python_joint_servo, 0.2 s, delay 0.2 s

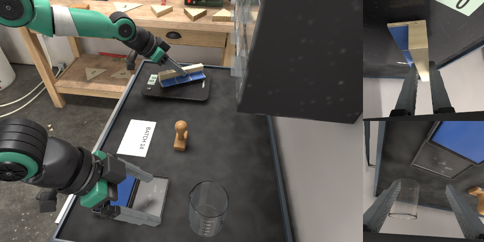R joints -22 -15 97 0 -44 -1, 304 -75 66, 57 24 -79, -38 92 0, 80. L joints 33 -13 89 4 -31 -6, 298 386 58, 60 36 -71, -51 86 0, 17. Torso joints 589. Camera 394 -286 491, -10 71 -70, 99 15 1
right.servo_j([-0.383, -0.271, 1.700, 0.008, -0.767, -0.012])
right.gripper.move(0.080)
left.servo_j([0.583, -0.235, 1.552, 0.065, -0.542, -0.096])
left.gripper.move(0.017)
torso.move(0.589)

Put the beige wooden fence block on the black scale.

left.servo_j([0.583, -0.218, 1.479, 0.072, -0.488, -0.103])
left.gripper.move(0.000)
